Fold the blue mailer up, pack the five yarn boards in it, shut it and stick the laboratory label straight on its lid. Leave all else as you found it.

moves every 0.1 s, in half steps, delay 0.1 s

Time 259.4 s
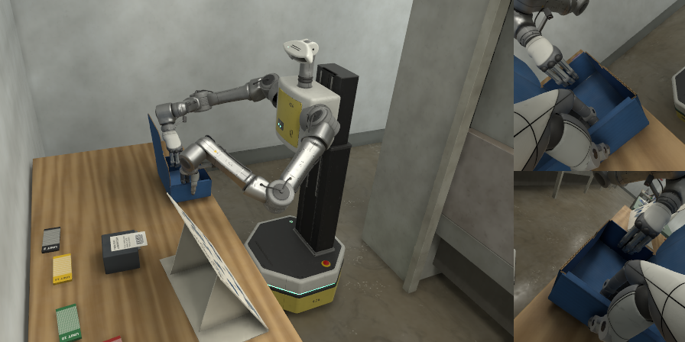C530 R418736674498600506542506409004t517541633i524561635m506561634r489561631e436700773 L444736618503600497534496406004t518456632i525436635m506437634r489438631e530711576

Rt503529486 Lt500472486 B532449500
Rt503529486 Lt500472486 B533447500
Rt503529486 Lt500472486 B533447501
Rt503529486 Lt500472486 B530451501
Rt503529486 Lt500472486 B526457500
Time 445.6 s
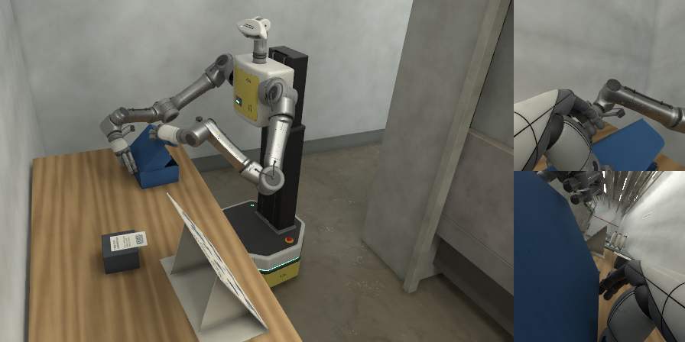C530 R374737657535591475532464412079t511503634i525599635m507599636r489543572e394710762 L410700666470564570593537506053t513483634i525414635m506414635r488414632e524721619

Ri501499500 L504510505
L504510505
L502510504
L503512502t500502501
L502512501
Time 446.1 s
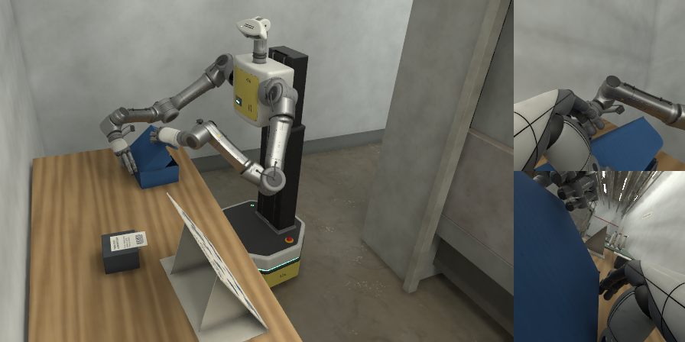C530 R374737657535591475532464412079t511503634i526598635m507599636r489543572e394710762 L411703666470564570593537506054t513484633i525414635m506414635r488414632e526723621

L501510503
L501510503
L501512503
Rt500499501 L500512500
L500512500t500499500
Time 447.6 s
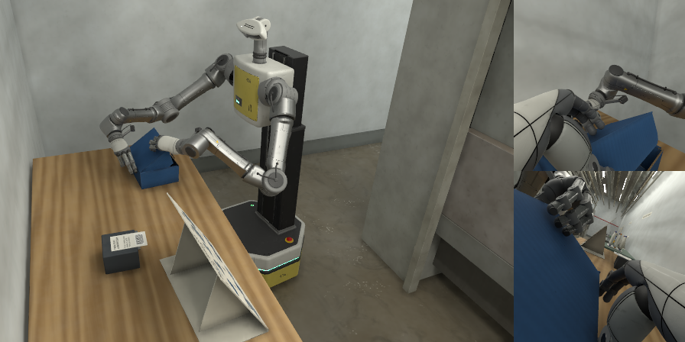C530 R374737657535591475532464412066t512512634i525595636m507594635r489543566e394710762 L410712665470564570593536506055t513485634i525414635m506414635r488413632e528726623

Rt499495500i501502500r500501500
Rt499496500m500502500r500501502
Rt499496500
Ri500502500r500500502 Lt500498500r499500500
Rr500499502 Lt500497500
Rr500499502
Rt500498500r500500502
L499500502
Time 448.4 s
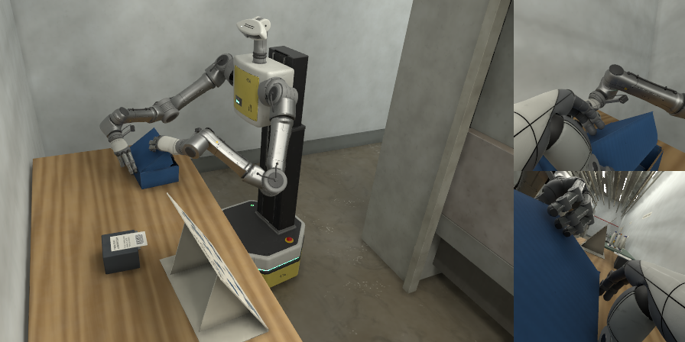C530 R374737657535591475532464412074t511506634i525597636m507598635r489544568e394710762 L410712665470564570593536506055t513485634i525414635m506414635r488413631e528726623

Rr500500501 L501502503498500503500
L502504504497500505500r500500501
L504508505496500507500
L504508505496500509500
L506510506496500509500
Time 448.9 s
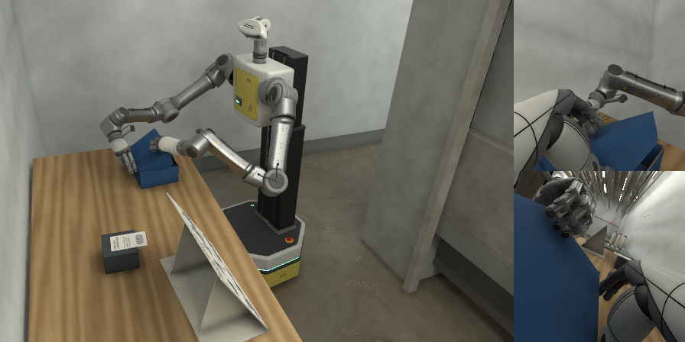C530 R374737657535591475532464412075t511506635i525597636m507598635r489544570e394710762 L410713665468565569592540506054t513485634i525414635m506414635r488413632e529727624

L504510505494500508500
L504510505496500507500
Rr500500499 L504510505496500507500r500501499
L504510505496502509500
Rt500500499 L504510505496502509500
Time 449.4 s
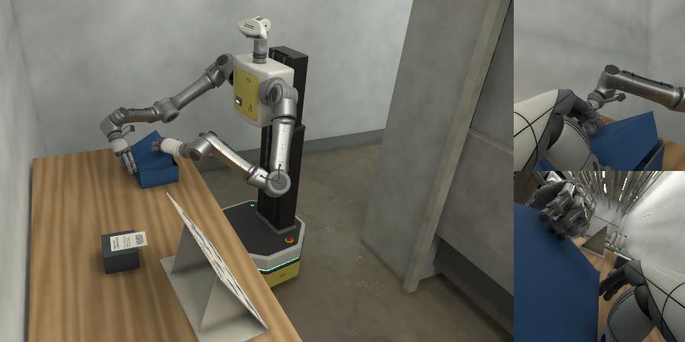C530 R374737657535591475532464412075t511506635i525597636m507598635r489544569e394710762 L411716666463565567589546504054t513484634i525414635m506414635r488413631e532729626

L504510505496500509500
L502510504494500508500t500498499
Rt500499500 L503510502496500507500
L503510502496500507500r501501500
Rr500500501 L502508504497500508500
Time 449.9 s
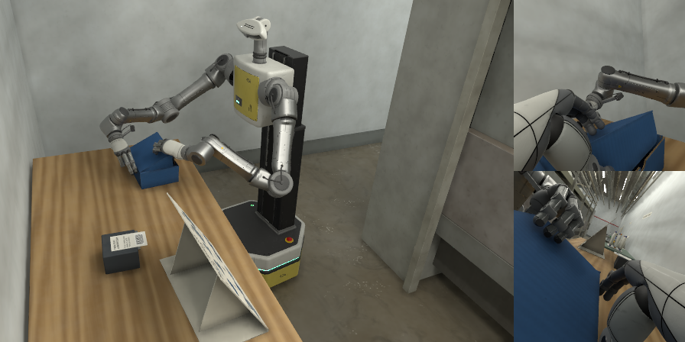C530 R374737657535591475532464412075t511506634i525597636m507598635r489544569e394710762 L412718667459565564585552502054t513484633i525414635m506414635r489413631e535730628

Rt500498500 L502508504497500508500r500501501
L503506502
L501502503498500503500t500498501
L501500503r500502500
hold
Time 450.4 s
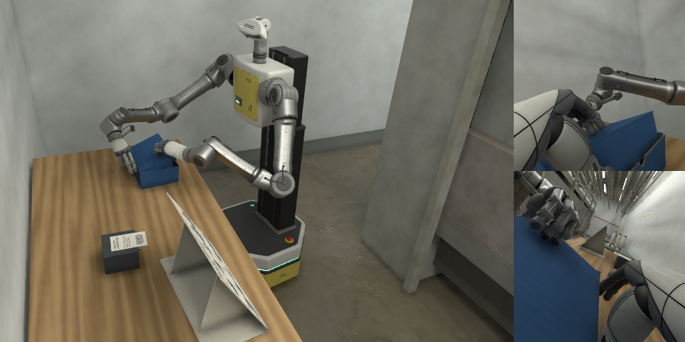C530 R374737657535591475532464412076t511505634i525597636m507598635r489544570e394710762 L412720667456564563583556501054t513485634i525414635m506414635r489413632e537732629

hold
hold
Rr500500501 L503500502506500492500t500502500i500497500m500496500r499498500
L506498502509500482500t499507500i500493500m500493500r499493500
L509498501510500481500t498511500i500490500m500490500r499490500
L511496502510500481500t498514499i500489500m500490500r500487499
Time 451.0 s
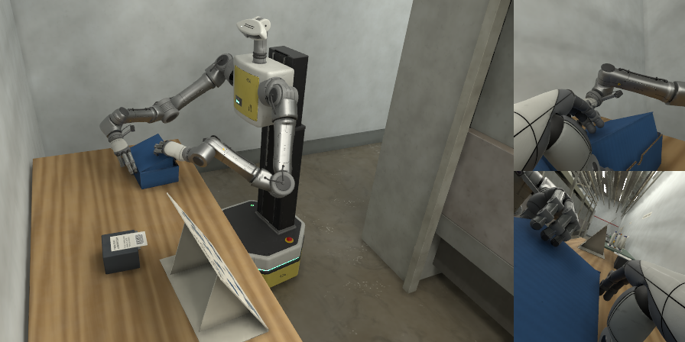C530 R374737657535591475532464412076t511505634i525597636m507598635r489544570e394710762 L413720667461565566587549504064t512489634i525409635m506409635r489408632e536731628

L512496503510502481500i500491500m500491500r500486499
L512496503509502482500r500489499
L509498504507500486500t500501500r500499500
L507498504504500491500r500504501
L505502503502500494500r500506501
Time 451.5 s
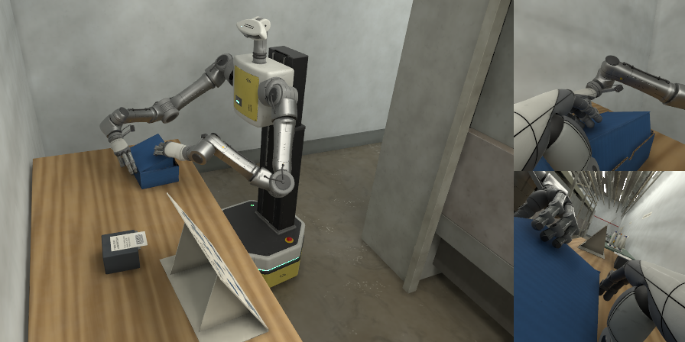C530 R374737657535591475532464412076t511505634i525598636m507598635r489544570e394710762 L416720667471564571594535507086t510500633i525398635m506398635r489392630e536729625

L505508503r500507501
Rt500499500i501501500m500501500r500500501 L504514505500500500500r500508501e501510510
L504514505r499509501e502512511
Ri500501500 L504514505499500502500r499509501
L504514505r499510501
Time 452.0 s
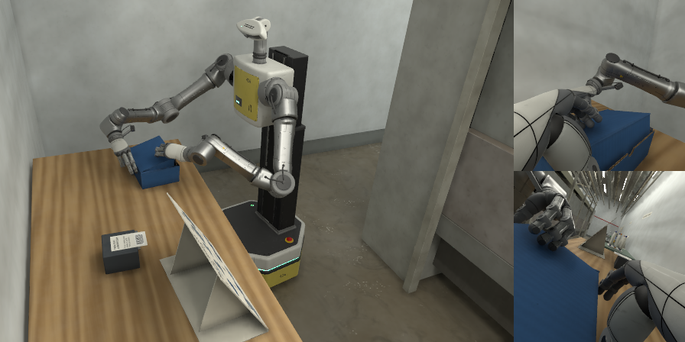C530 R374737657535591475532464412078t511504634i526598636m507598635r489544571e394710762 L417721668471564571594535507086t510500634i525398635m506398635r489394631e536730626

L504514505499500502500
L505514503499500502500r499508501
L505512503498500503500
L505512503r499507501
L504512505499500502500
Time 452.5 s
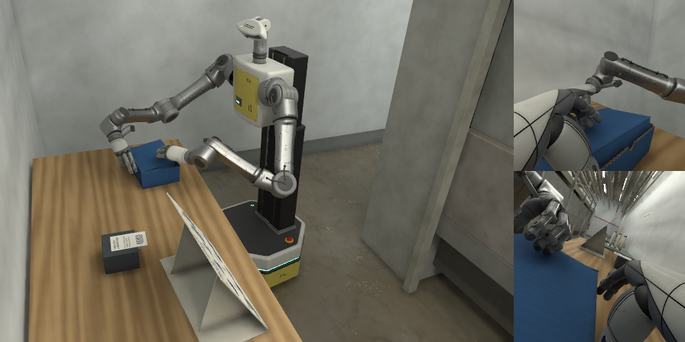C530 R374737657535591475532464412078t511504634i525599636m507598635r489544571e394710762 L417724668469564570592538506086t510500634i525398635m506398635r489397631e538731628

L502510504r498507501
L502506504
L503504502498500499500
hold
Lr499504500
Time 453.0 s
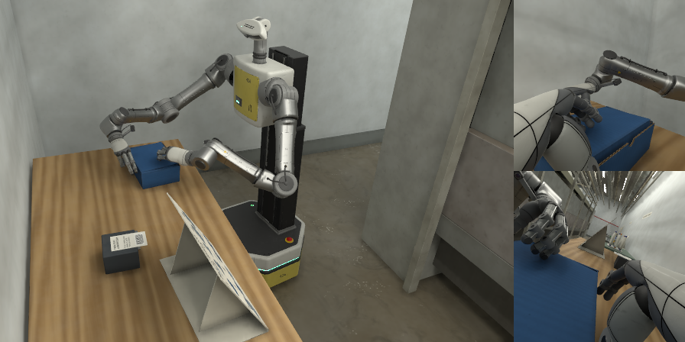C530 R374737657535591475532464412078t511504634i525599636m507598635r489544571e394710762 L418726668468564570592539506086t510500634i525398635m506398635r489399632e540732629

hold
Lr499504500
Lr499504500
L502502501r499503501
L500504500
L499506502
L499508502
L501508503r499502500
L501508503r499501500
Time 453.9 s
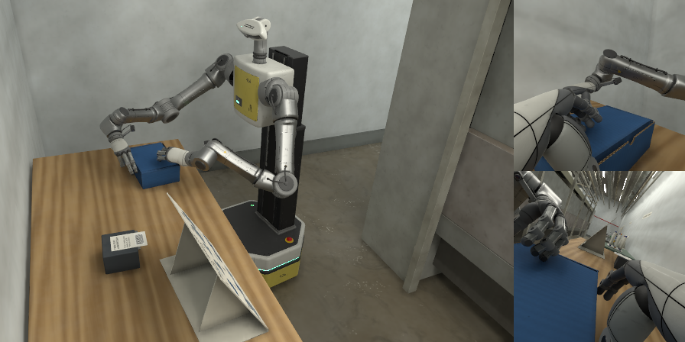C530 R374737657535591475532464412078t511504634i525599636m507598635r489544571e394710762 L418727668468564570592539506086t510500634i525398635m506398635r489399632e540732629

L502506501
L502508501r498500500
L502508501
L501508503
L501510503
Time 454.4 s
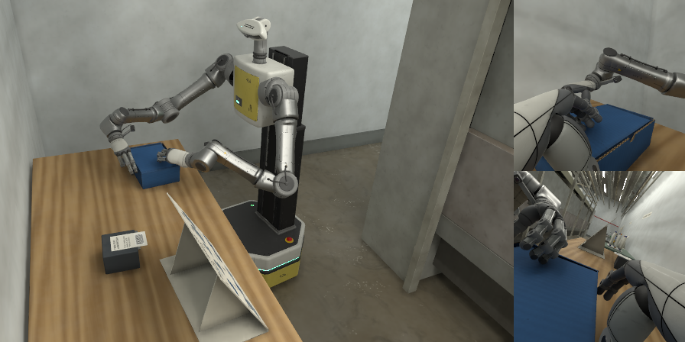C530 R374737657535591475532464412078t511504634i525599636m507598635r489544571e394710762 L418728668468564570592539506086t510500634i525398635m506398635r489398631e540732630

L501498503500500500500r498501500
Lr497501500
L499498502
hold
hold
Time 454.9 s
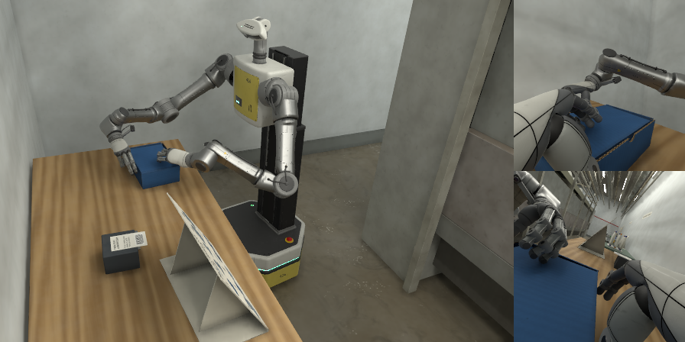C530 R374737657535591475532464412078t511504634i525599636m507598635r489544571e394710762 L418728668468564569592540506086t510500634i525398635m506398635r488398631e540732630

hold
R497490501t500502500m500499500 L507482497499500497500r499500501
R496482499t501505500i500497500m500495500 L514462493
R492472497t501508500i500493500m500492500 L519452486497494501500r501499500
R492468497t502510500i500490500m500490500 L518454481492488504500
R488462499t502511500i500490500m500489500 L518462473488484507500
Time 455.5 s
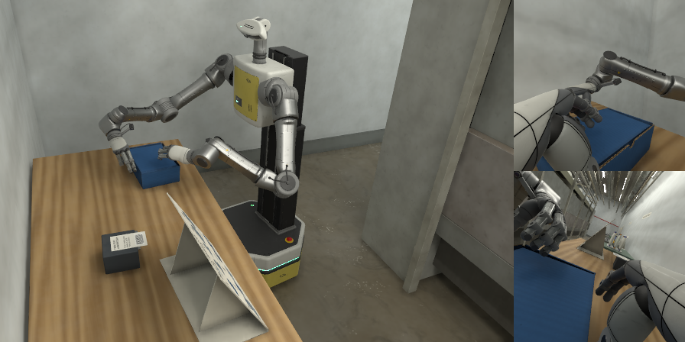C530 R373734656535591475532464412070t512508634i525595636m507594635r489544571e393708761 L420722666467565568592539507086t510500634i525398635m506398635r487398632e542730627

R487464501499502502500t502511501i500490500m500489500 L515468467486480507500r501500500
R489464502497504505500t502510501i500489500m500489500 L513472458484478509500
R491462503493506507500t501509500i500489500m500490500 L511476454482478509500
R491462506492506509500t502509500i500489500m500489500 L512482453483480508500
R489464509493506510500t502510500i500490500m500489500 L511486454484478509500
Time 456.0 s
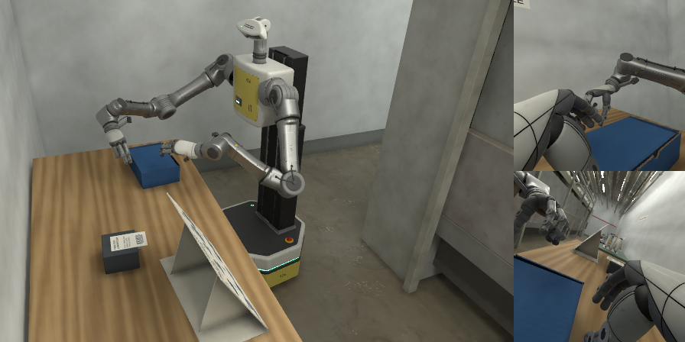C530 R370725656531591473531463412036t514525635i525578636m507576636r489544571e391705762 L423715655452570552587547517086t510500634i525398635m506398635r489397631e547731629

R488464511493506510500t502510500i500489500m500494500 L512492453484478509500
R488464511492506509500t501504500i500493500m500495500 L511496454482478509500
R487464513492506509500t501504500i500495500m500496500 L511500454482478509500
R487466516493506510500t500503499i500497499m500497499 L511500454483478508500
R487468516493506510500t501508498i499495498m499496498r500500498 L511500454483478508500
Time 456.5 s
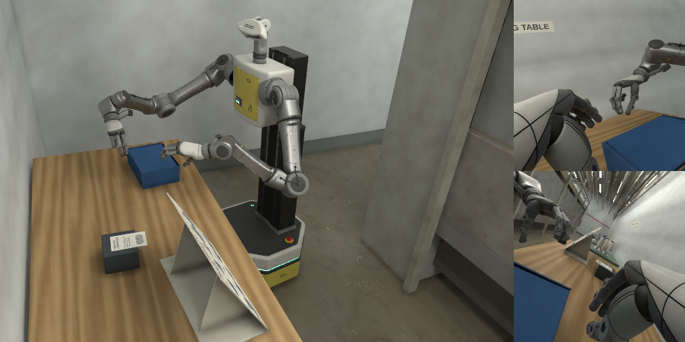C530 R366716658521591465529460413012t516536635i525564636m507565636r489544571e389705767 L425713642438572531578557526086t510500634i525398635m506398635r489397631e552735635

R491470513493506507500t500500499i500499500m500499500r500499500 L511500454483478508500
R492476512494504506500t500502500i500499500m500498500r500500499 L512502453483478508500
R494484508497502505500t500505499i500498499m500497499r500500498 L510500452482478509500
R497490505t500508498i499496498m500496498r500500497 L512500450483478511500
Rt499497501i500502501m500502501r500500502 L513500448484476509500
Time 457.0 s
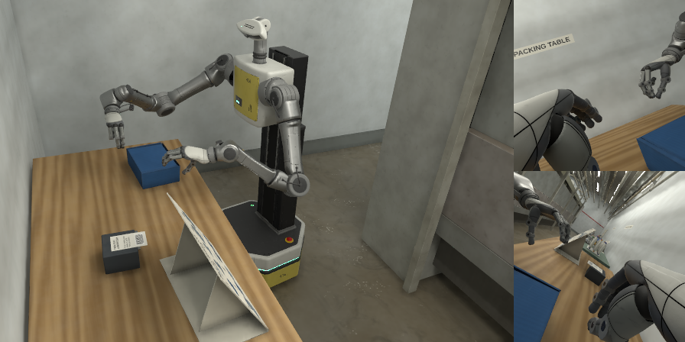C530 R363709660513591460528458414003t517541633i525560635m507561635r489544570e388705771 L427713628429570507568567531086t510500634i525398635m506398635r489397631e554741644

R502498501 L514502447483476508500
Ri501503501 L512502446483478508500
L510502445483478508500
L510500442482478509500
L510500442482478509500
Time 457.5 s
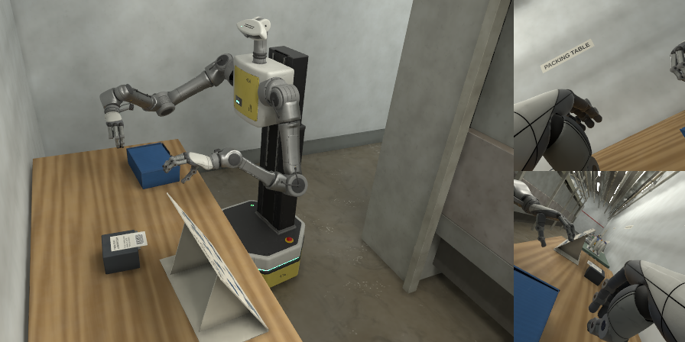C530 R363709661513591460528458414007t517539634i526562635m507562635r489544572e388705771 L430714612425563482556576533086t510500634i525398635m506398635r489397631e552746654

L508502441484478509500
L507504440488482507500
L507504435492488504500
L506506430492490504500
L506508425492490504500
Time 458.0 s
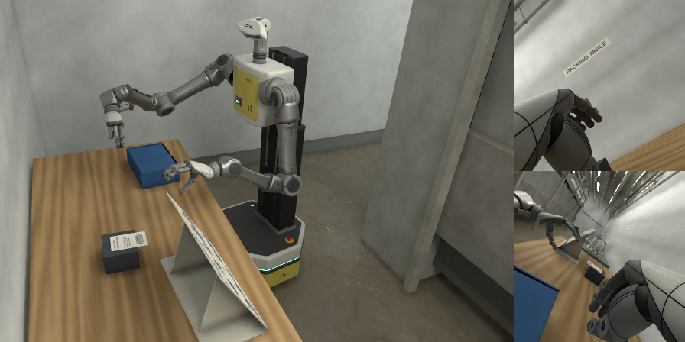C530 R363709661513591460528458414008t517538634i526562635m507562635r489544572e388705771 L431715595425555463546583531086t510500634i525398635m506398635r489397631e547749659

L503508423492488504500
L501506422492490504500
L499508422493490503500
L499508422493490503500
L499510425493490503500
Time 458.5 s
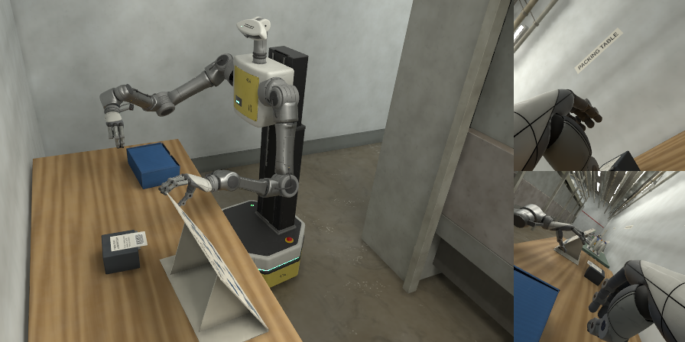C530 R363709660513591460528458414008t517538634i526562635m507562635r489544572e388705771 L431717573427550454540587530086t510500634i525398635m506398635r489397631e541747653

L500508428493492503500
L496510433
L496508437
L497506450
L498504467
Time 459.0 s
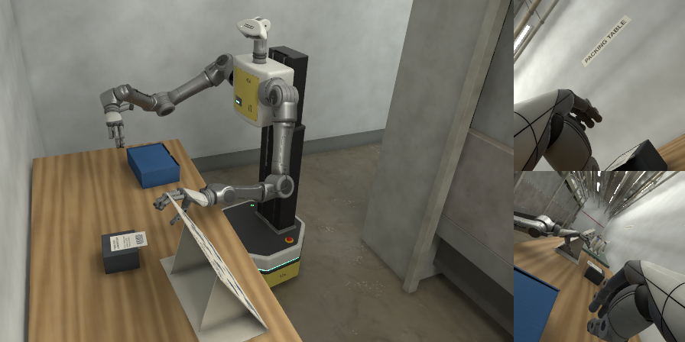C530 R363709660513591460528458414008t517538634i526562635m507562635r489544572e388705771 L430720555428547449537588528086t510500634i525398635m506398635r489397631e536742644

L500500486
hold
hold
L501496503
hold
hold
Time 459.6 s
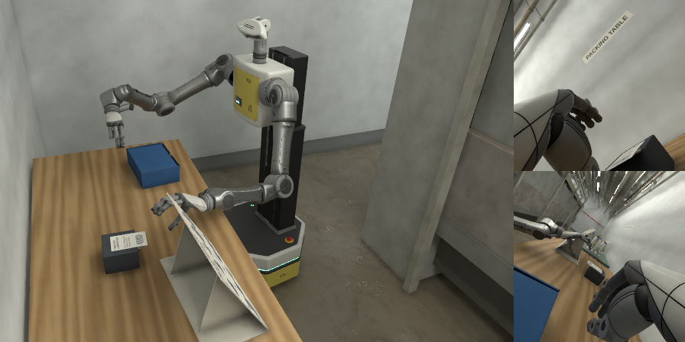C530 R363709660513591460528458414008t517538634i526562635m507562635r489544572e388705771 L430721549428547448537588528086t510500634i525398635m506398635r489397631e535740641

hold
L499496502
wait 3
Li500499500
Lt500503500i500497500m500498500r499508500
Lt499506500i500495501m500495500r499536490
Lt499508500i500495501m500492500r500555466
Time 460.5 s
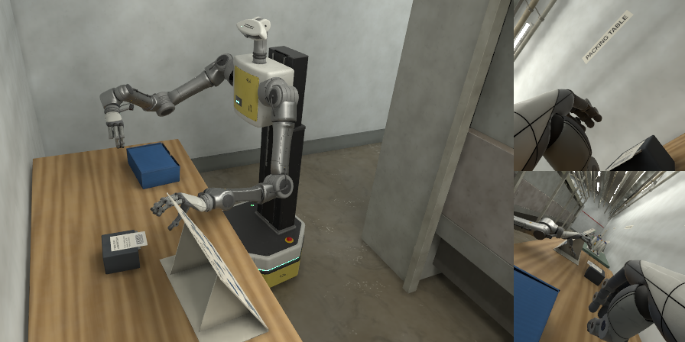C530 R363709660513591460528458414008t517538634i526562635m507562635r489544572e388705771 L430721549428547448537588528087t510501634i525397635m506397635r489399631e535740641

Lt499507499i501494499m500492500r501545448
Lr502519456
Li500497499r501504476
Lt500501500r500500491
hold
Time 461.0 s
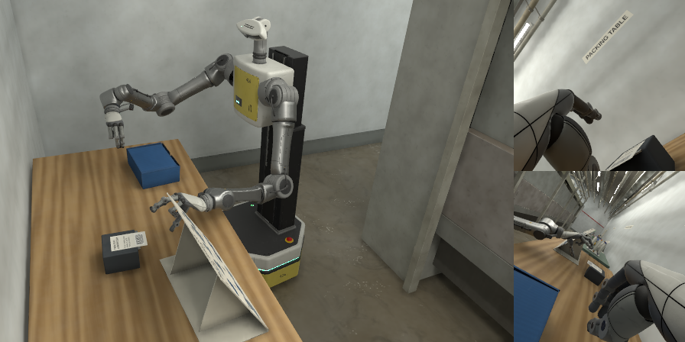C530 R363709660513591460528458414008t517538634i526562635m507562635r489544572e388705771 L430721549428547448537588528104t509510633i525391636m507388635r489457574e535740641

L500500500t501493501i500501500m500503500
L498506499t502489501i500505500m500507500
L496512495t502488501i500507500m500510500
L491516492t502489500i501505499m500511500
L491518489t502490500m500511500
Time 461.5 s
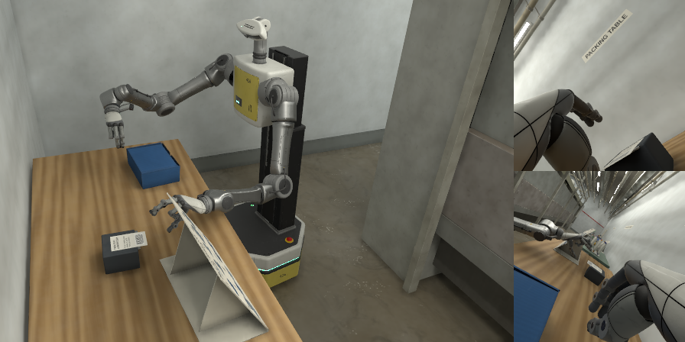C530 R363709660513591460528458414008t517538634i526562635m507562635r489544572e388705771 L429722548428547448537588528088t510500634i525397637m506395635r489456572e534740641

L489518491499500502500t502490500i500504499m500510500
L489516491t502490500i500507499m500510500
L487514491t502490500i500509499m500510500
L487510491498500499500t502490500i500510500m500511500
L487508491t501491500i500510500m500511500
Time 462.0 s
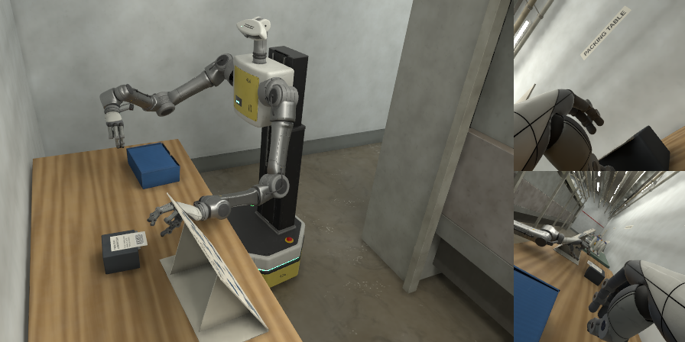C530 R363709660513591460528458414008t517538634i526562635m507562635r489544572e388705771 L425728545428546448536589528055t513482634i526408635m506413635r489456572e530739640

L486510488t501492500i500511500m500511500
L486510488t501492500i500511500m500510500
L483506489t500498500i500511500m500505500
L482504488t500498500i500505500m500503500
L482500488t500497500i500505500
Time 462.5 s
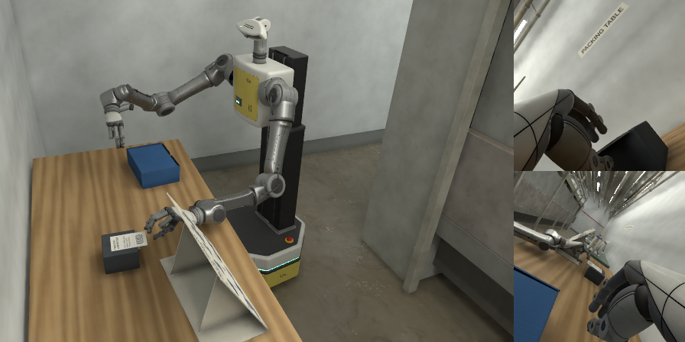C530 R363709660513591460528458414008t517538634i526562635m507562635r489544572e388705771 L422731541428546448537589527030t515472634i526424635m506428635r489456572e526737637

L483498486t500497499i500501499m500502499r500500499
L482498488t501490498i499505499m500506498r500500497
L482496491t500501500i500499500m501500500r501500500
L487498494t500496499i500502500m500501500r500500499
L492496494t499504501i501499501m500497501r500500501
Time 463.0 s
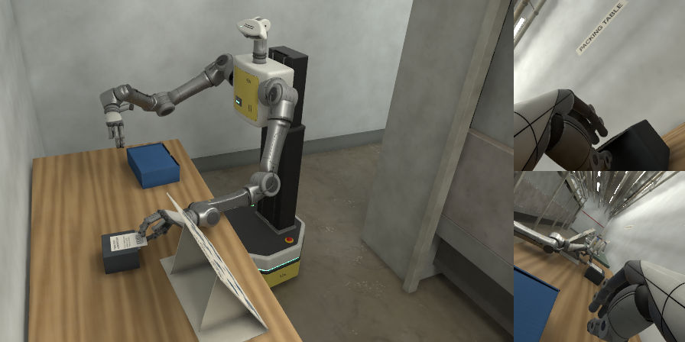C530 R363709660513591460528458414008t517538634i526562635m507562635r489544572e388705771 L416731537428546448537589527021t516467633i525429635m507431635r490456570e520734634

L495496497t499500500m500501500
Lt499503501i500500501m500499500r500500501
Li500501500
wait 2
L499498502t501497500i500504500m500503501
L498498499t501495500i500505500m500504501
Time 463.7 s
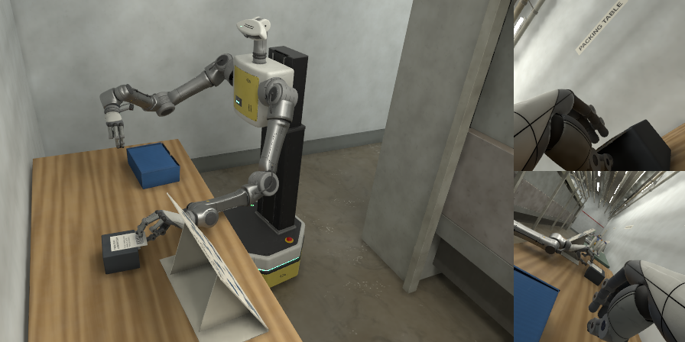C530 R363709660513591460528458414008t517538634i526562635m507562635r489544572e388705771 L415731537428546448537589527023t515469634i526430636m507430635r489456571e519733633

L498498499i500506500m500504500
Lt501496500i500506500m500506500
Lt501496500i500506500m500506500
Li500506500m500505500
Lt501496500i499501499m500506499
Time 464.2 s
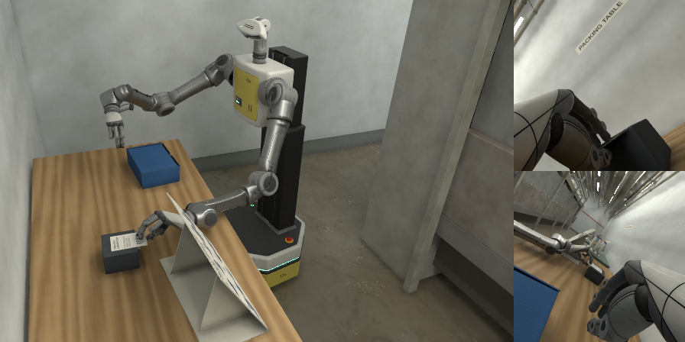C530 R363709660513591460528458414008t517538634i526562635m507562635r489544572e388705771 L415731536428546448537589527008t516462634i526438636m507438636r489456571e518733633

L501498503t501496500i499500499m500501499
hold
Lt501496500
Lt501496500
hold
Lt500497499i500503499m500503499
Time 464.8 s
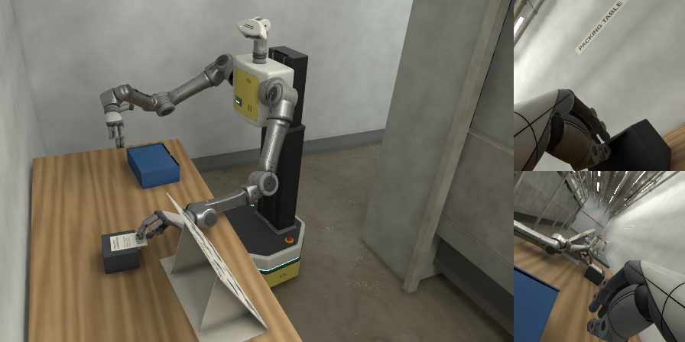C530 R363709660513591460528458414008t517538634i526562635m507562635r489544572e388705771 L415731536428546448537589527003t517457634i525438635m507438635r489456571e518733633

Lt501492496i499506498m500506497r500500497
Lt501486494i498509497m499509496
Lt501487495r500500497
Lt500488495m499509496r500500497
Lt500489496r500500497
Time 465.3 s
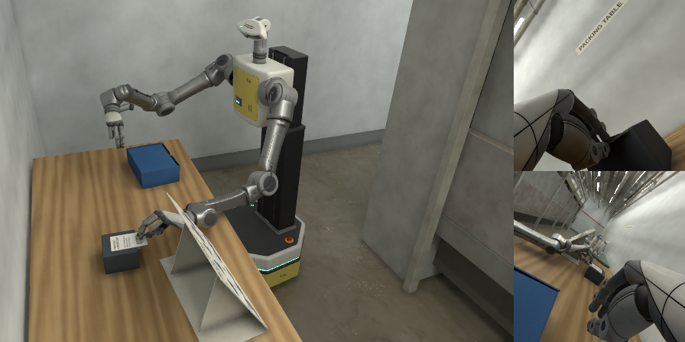C530 R363709660513591460528458414008t517538634i526562635m507562635r489544572e388705771 L415731536428546448537589527000t518454633i525440635m506439635r489456568e518733633

L501498503t500491497i499506498m500508497r500500497
L501494503t500492497m500507497r500499497
L499492502t500492497i499505498r500499497
L499488502t499492497m500506497r500499497
L497486501t499492497
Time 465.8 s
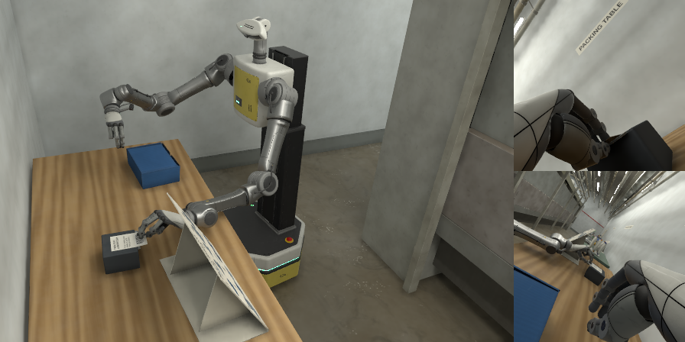C530 R363709660513591460528458414008t517538634i526562635m507562635r489544572e388705771 L415730536428546448537589527000t518454633i525441635m507440635r489455563e518733633

L497486501t499493498i500503499r500499498
L499486502t499493498
L499486502t499493498r500499499
L499486502t499493498
L497484501t499493498
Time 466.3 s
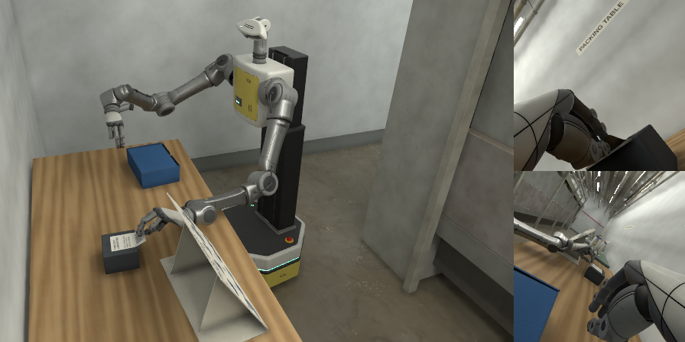C530 R363709660513591460528458414008t517538634i526562635m507562635r489544572e388705771 L414728536428546448537589527000t518454633i525442634m507440635r489454560e518732632

L497484501t499493497
L497486501t499493497m499506497
L496488502t499493497m499507497
L498486503t499493498
L499486502t498494498m500504499
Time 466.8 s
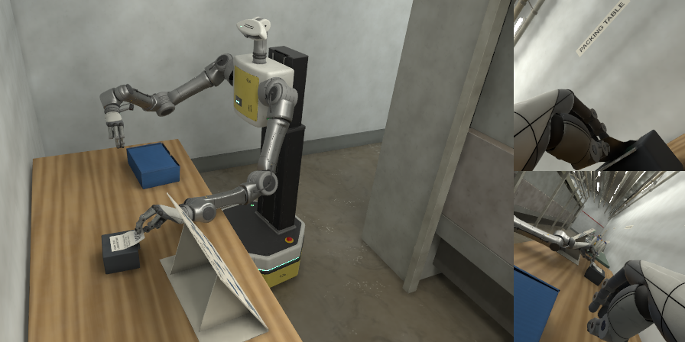C530 R363709660513591460528458414008t517538634i526562635m507562635r489544572e388705771 L413725535428546448537589527000t518452633i525442634m507442634r489454560e517731631

L499486502t498495498i499503499m500501500
L499484502t498496498
L498484503t497498499i500502500m500499500
L498484503t497498499
L499484502t497497499
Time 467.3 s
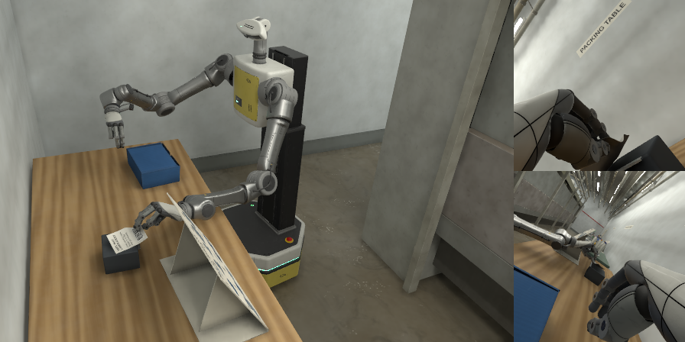C530 R363709660513591460528458414008t517538634i526562635m507562635r489544572e388705771 L412721535428546448537589527000t518453633i525442635m507443634r489454560e517731631

L499488502t497498499m500501499r500500501
L501494503t497499500i500501500m500501500
Lt497497499i500501499
Lt497497499
Lt497496499i499502499
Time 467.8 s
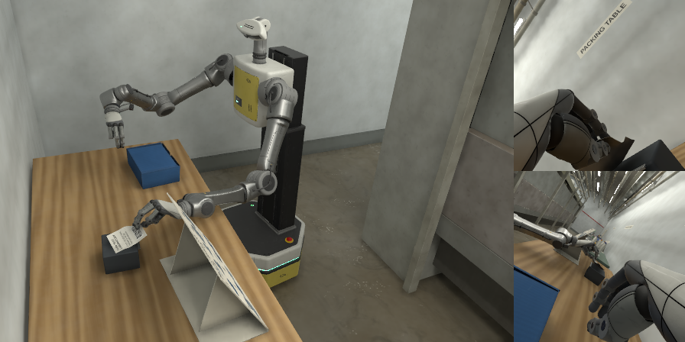C530 R363709660513591460528458414008t517538634i526562635m507562635r489544572e388705771 L412720535428546448537589527000t518453633i526442635m507443634r489454561e517730630

L499494502t497497499m500502499
L497490501t497497499
L497486501t497497499
L499486502t497497499
L499484502t497497499
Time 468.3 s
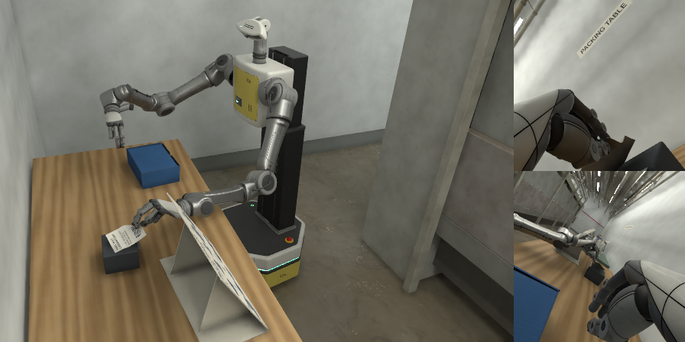C530 R363709660513591460528458414008t517538634i526562635m507562635r489544572e388705771 L412719535428546448537589527000t518453633i525441635m507443634r489454561e516730630

L497484501t497497499
L496484502t497497498
L496486502t497497498
L499484502t497497499
L501484503t497497499
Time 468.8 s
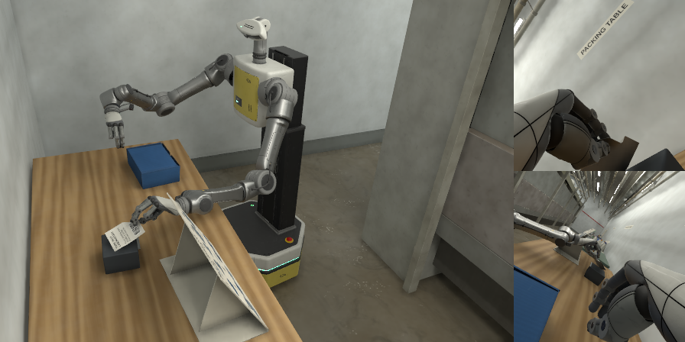C530 R363709660513591460528458414008t517538634i526562635m507562635r489544572e388705771 L411715535428546448537589527000t518453633i525442635m507444634r489454561e515729629

L499484504t497496499
L499484504t497496499
L499486504t497496499
L499486504t497497499
L499486504t497497499
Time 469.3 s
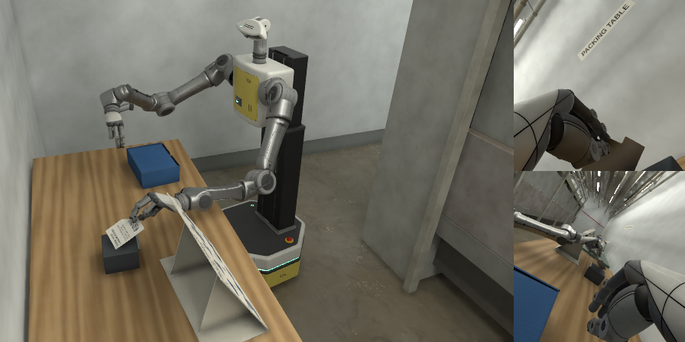C530 R363709660513591460528458414008t517538634i526562635m507562635r489544572e388705771 L410712535428546448537589527000t518453633i525442635m507444634r489454561e515728629

L499484504t497497498
L498484503t497497498
L498486503t497497499
Lt497496499
Lt497496499
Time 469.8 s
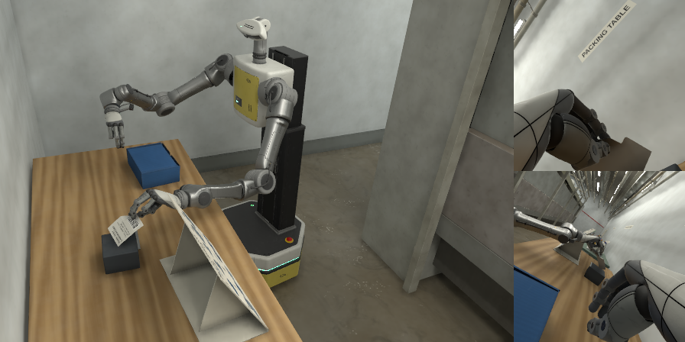C530 R363709660513591460528458414008t517538634i526562635m507562635r489544572e388705771 L410709535428546448537589527000t518453633i525442635m507444634r489454561e515728628

Lt497496499
Lt497497499
Lt497497499i500501500
Lt497498500r500500501
Lt498499500r500501502
